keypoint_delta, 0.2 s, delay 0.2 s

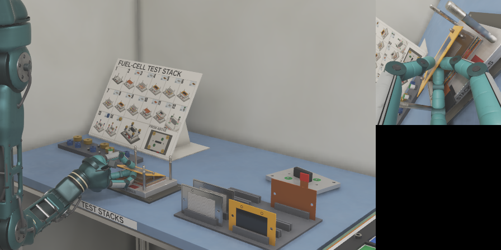R -161 591 1600, 73 18 66, -11 98 -14, 8, tips 0 -15 152, 10 6 152, -10 6 152. Base. Camera 641, 0 27 96, 100 0 0

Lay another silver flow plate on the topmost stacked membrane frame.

R489495486501488502499510499t500497500i505503500m494504501 B500500500
